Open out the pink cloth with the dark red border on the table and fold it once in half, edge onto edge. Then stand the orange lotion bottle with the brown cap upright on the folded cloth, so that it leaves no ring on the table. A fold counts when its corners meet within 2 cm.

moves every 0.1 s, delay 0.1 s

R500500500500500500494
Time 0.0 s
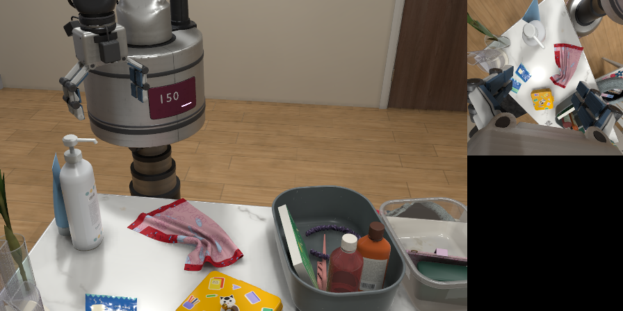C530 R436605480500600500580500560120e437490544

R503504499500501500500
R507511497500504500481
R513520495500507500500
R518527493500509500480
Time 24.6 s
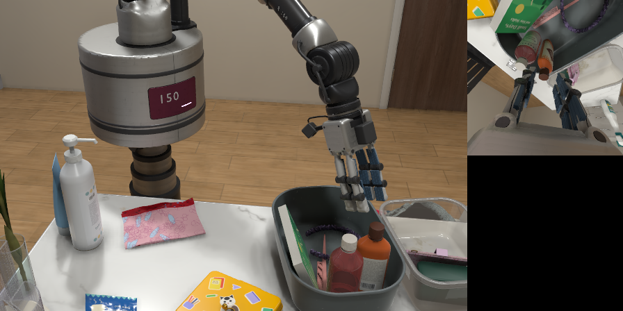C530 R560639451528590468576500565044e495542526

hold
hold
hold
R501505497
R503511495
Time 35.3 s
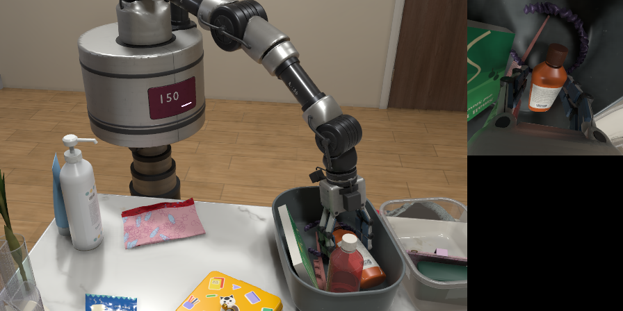C530 R559685470514598485594492534074e501579529

R500505501500500499476
hold
hold
R500504500
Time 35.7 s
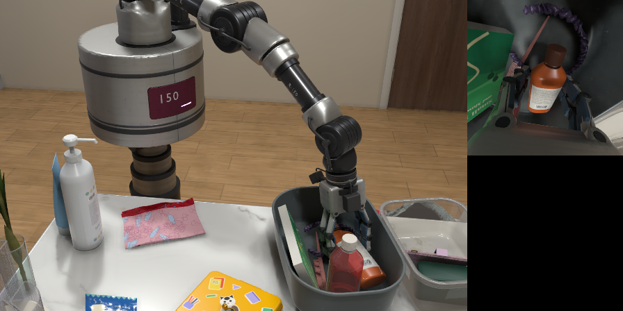C530 R560686470514598485594492534062e501580530

hold
hold
R500503500501500500500
hold
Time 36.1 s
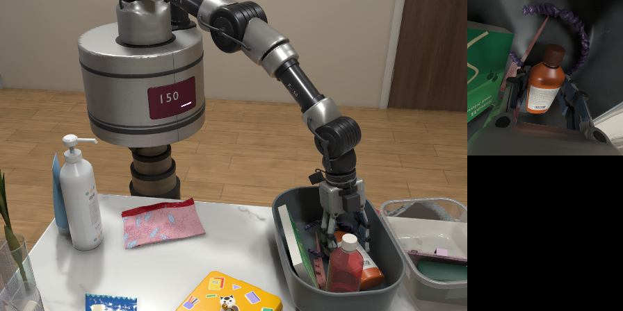C530 R559686470514598485594492534062e501580530

hold
hold
R499497501
R499490502
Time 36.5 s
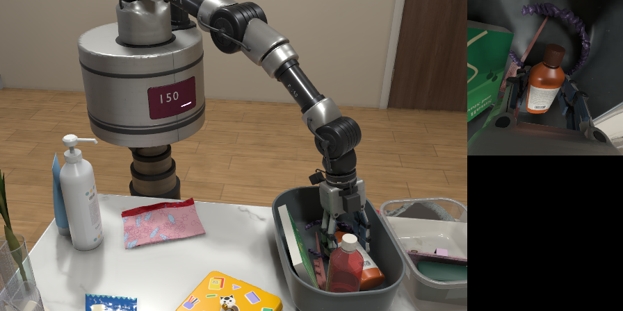C530 R560686470514598484594492534062e501581530

R498481502
R499474502
R498469502
R498468503
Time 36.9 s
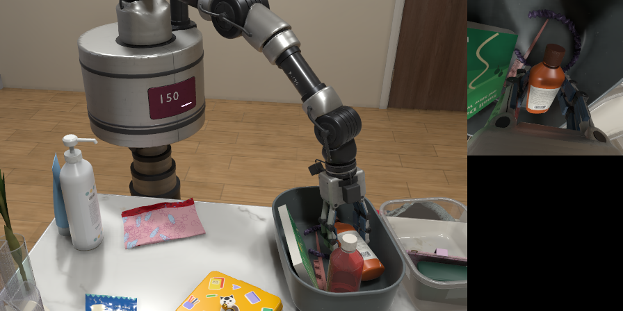C530 R559679471514598486594491534062e501572529

R498472502
R498481502
R500491501
hold
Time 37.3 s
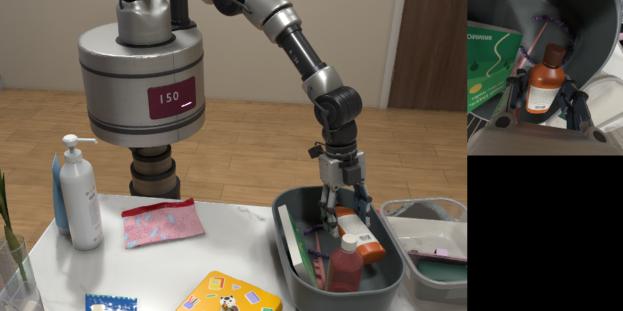C530 R558669472514598486594491534062e501560529

hold
hold
R498491501
R497480503500499501500
R495464504
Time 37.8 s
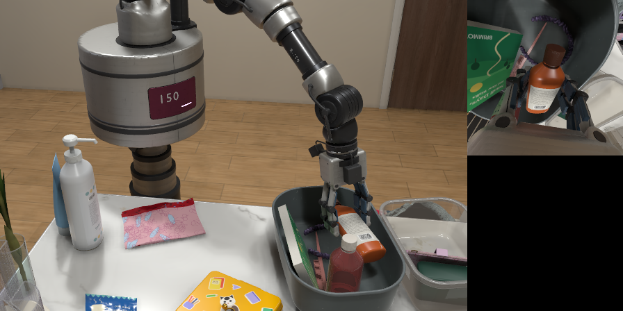C530 R558668472514598486594492534062e501558529

R492455506501498502500
R486450508502497503500
R479452510503496505500
R475461510504493509500
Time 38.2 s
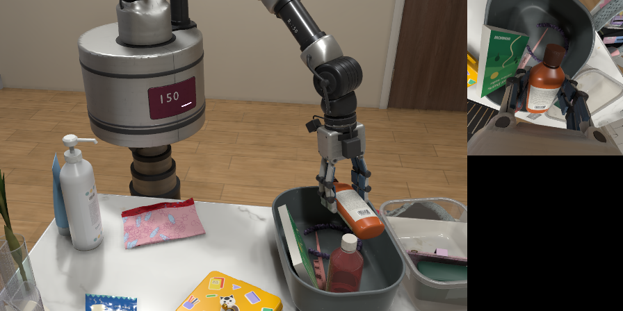C530 R555652474512598487593493536062e499543530

R473472509506490513500
R471481508508488515500
R468484508508487515500
R464486509508487515500
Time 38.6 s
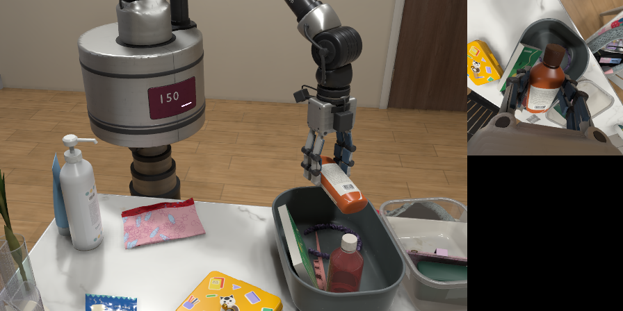C530 R545640478499600495588503547062e496533532

R464487509507487515500
R463489509508488515500
R463490509508487516500
R463491510508487516500
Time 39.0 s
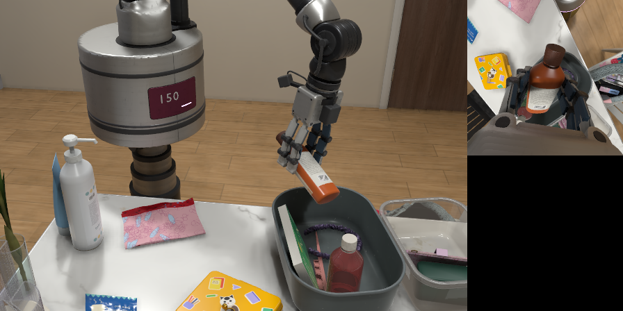C530 R531635482479598504577514563062e495532531

R464493510507487515500
R463496510507488515500
R462498510508488515500
R462500511508487515500
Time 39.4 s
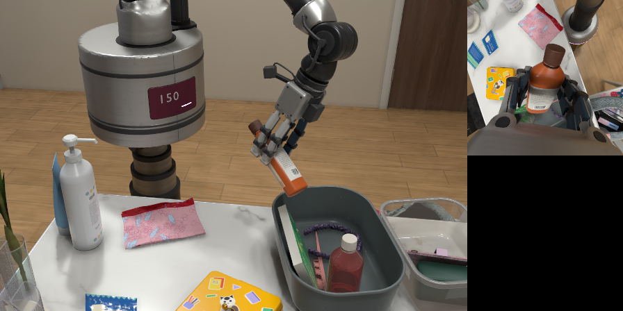C530 R516632486458591508561521577062e495531531

R460502511508487515500
R459505512507487515500
R459508512507488515500
R460510512507487515500
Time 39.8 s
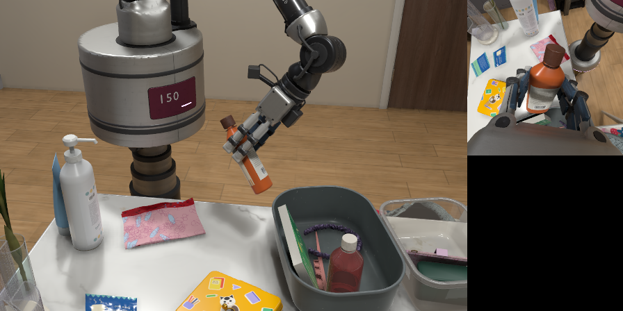C530 R501633490440579508542523588062e495531531

R460512512508487516500
R460513513508487515500
R460514513508488515500
R460514512507488515500
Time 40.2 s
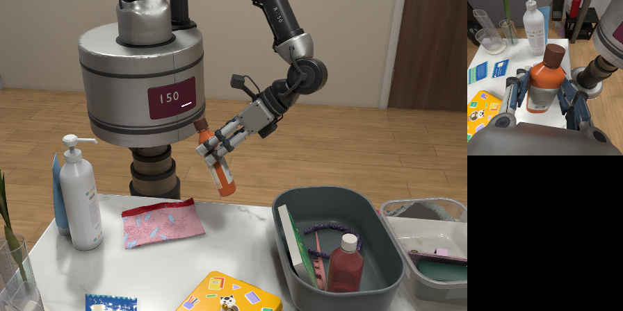C530 R485637495424565504522520596062e496534531

R461514512507488515500
R462514512508487515500
R463516512508487514500
R466521511507488514500
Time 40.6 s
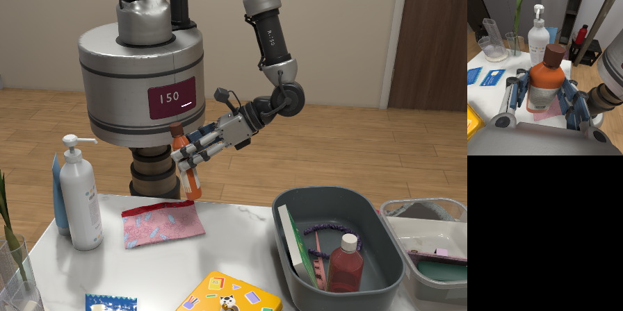C530 R469643499412548496502512599062e498540530

R470526509506489513500
R476534507505493509500
R480539506503496504500
R487534504
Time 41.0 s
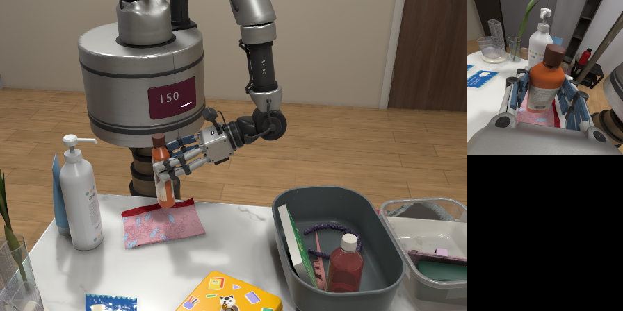C530 R457653503407533486486502599062e500553528

R493524503
R499512501500500500500
hold
hold
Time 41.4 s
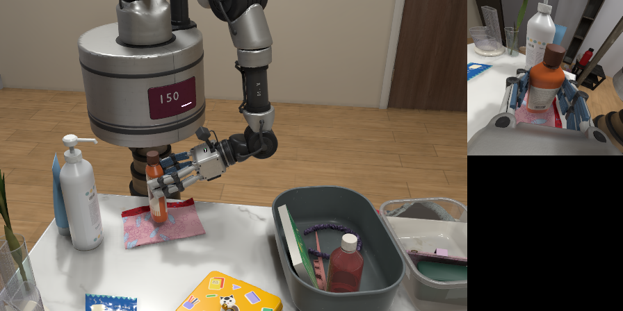C530 R453664504406532485485501599062e500563527

hold
R500500500
R500502500
R500505500
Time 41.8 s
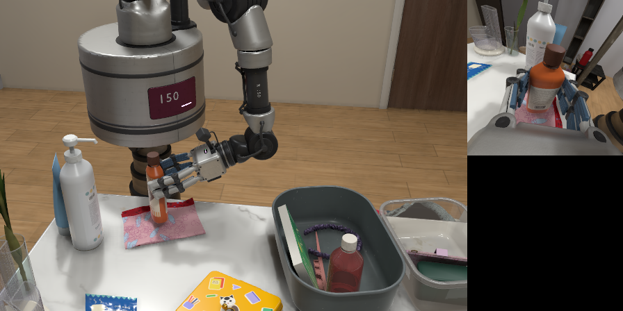C530 R453664504406532485485501599062e500563527

R500506500
R500506500
R500505500
R500505500
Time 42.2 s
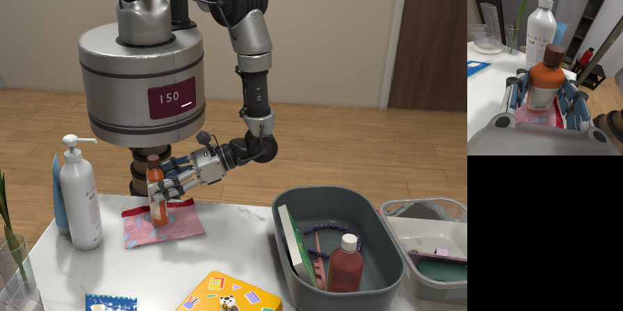C530 R453666504406532486485501599062e500565527

R500505500
R500505500
R500505500
R500505500
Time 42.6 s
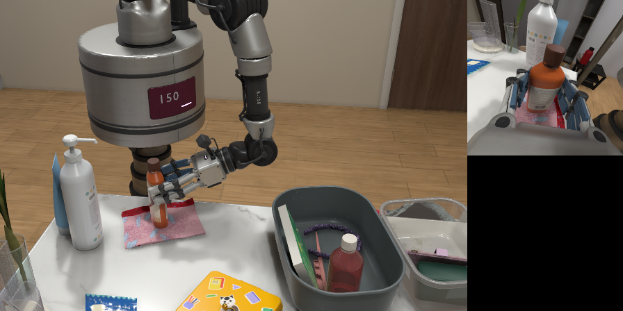C530 R453668504406532486485501599062e500568527

R500505500
R500504500
R500499500
hold
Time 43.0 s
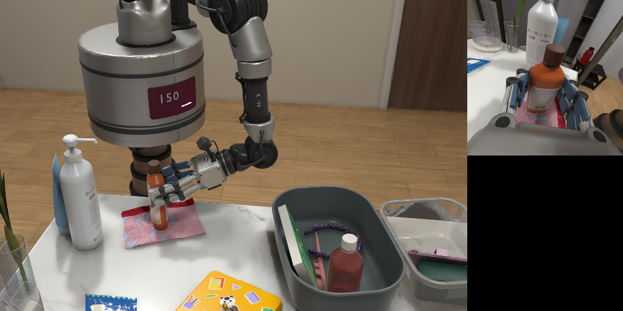C530 R453669504406532485485501599062e500569527

hold
hold
hold
R500500500
R500500500500500500518
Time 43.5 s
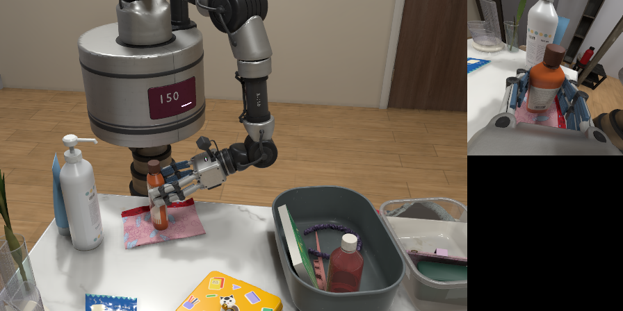C530 R453669504406532485485501599062e500569527

hold
hold
hold
hold
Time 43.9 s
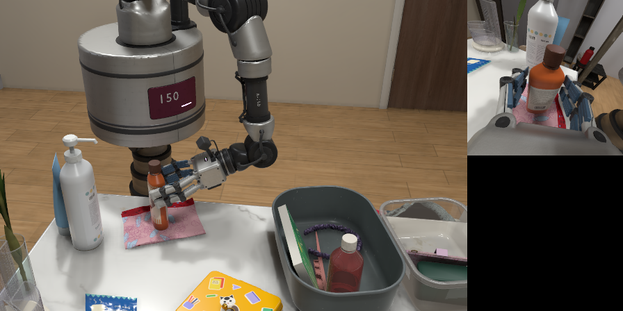C530 R453669504406532485485501599078e500569527

hold
R504499501500500500506
R510497502
R521492504
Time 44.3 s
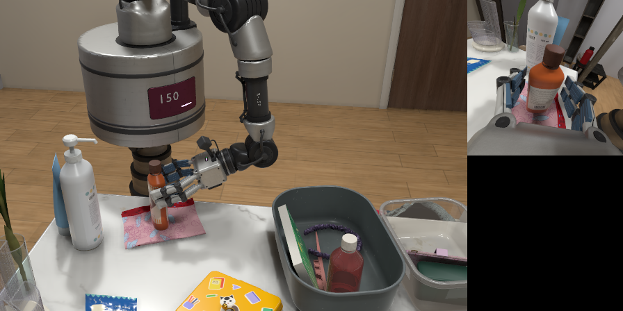C530 R454669504406532485485501599081e500568527

R531487505
R536477505
R531464505
R523457503
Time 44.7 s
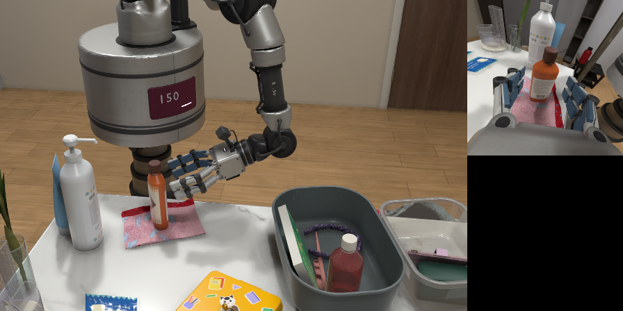C530 R466662506407532485485501599086e505565532

R516456503
R512464502
R508474501
R504485501
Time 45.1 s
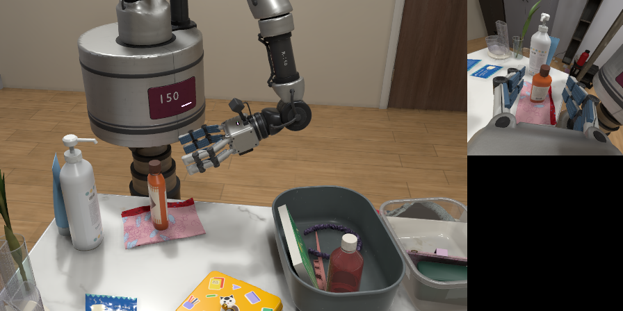C530 R472646507407533485485501599086e507551536

hold
hold
hold
hold
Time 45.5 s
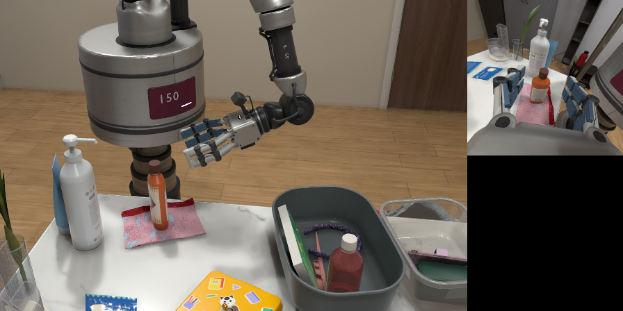C530 R473644507407532485485501599086e507548537

hold
hold
hold
hold
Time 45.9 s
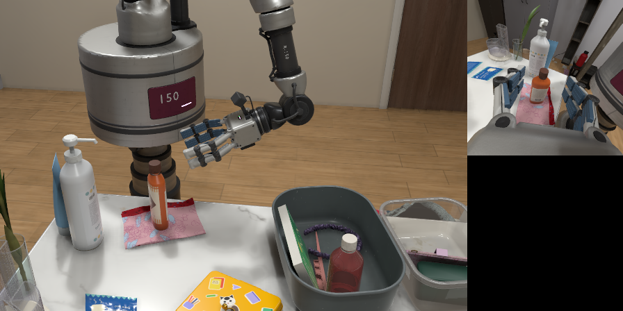C530 R473644507406532485485501599086e507548537

hold
hold
hold
hold
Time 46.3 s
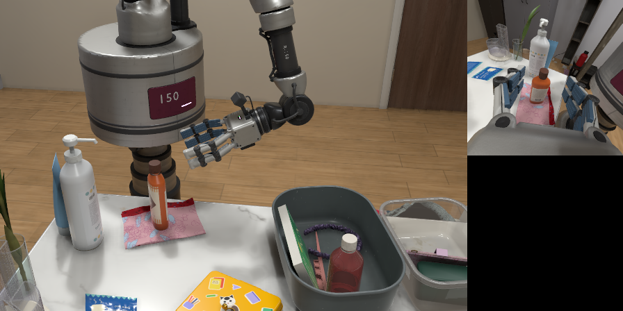C530 R473644507406532485485501599086e507548537

done
